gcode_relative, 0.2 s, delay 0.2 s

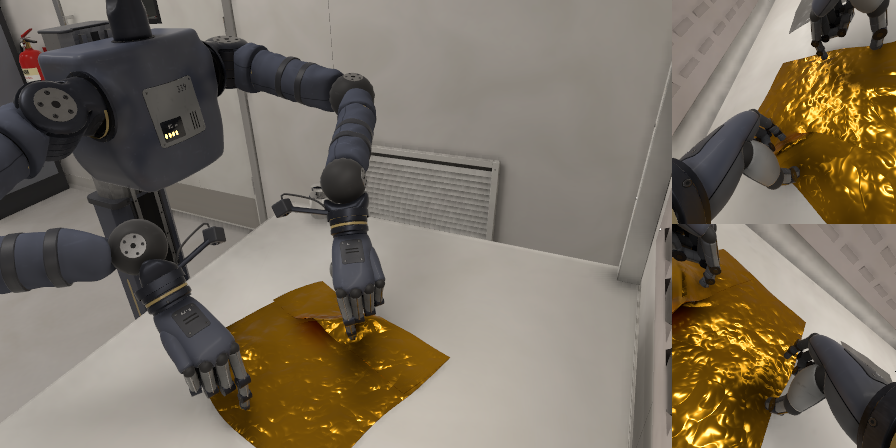R 481 -342 870, 0 0 -100, 98 -22 0, 47, tips 15 6 125, 15 91 126, 6 44 74, -10 40 66, -21 39 60. L 573 -149 866, 1 -1 -100, -57 82 -1, 29, tips 15 -16 125, 15 -76 126, 7 -44 71, -10 -41 63, -22 -39 57. Camera 884 -657 1381, -46 74 -49, 87 49 -8

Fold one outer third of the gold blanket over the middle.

T1 G91 G1 X-10.9 Y-2.9 Z0.0 A-0.1 B-0.1 C-1.4 S49.8
T1 M100 (thumb) -0.2 -1.0 0.0
T2 G91 G1 X0.1 Y0.0 Z-0.4 A0.0 B0.0 C0.0 S42.1
T2 M100 (thumb) 0.1 5.4 0.0
T2 M100 (index) 0.0 -5.8 -0.1
T2 M100 (middle) 0.0 0.0 1.4
T2 M100 (ring) 0.0 0.0 1.6
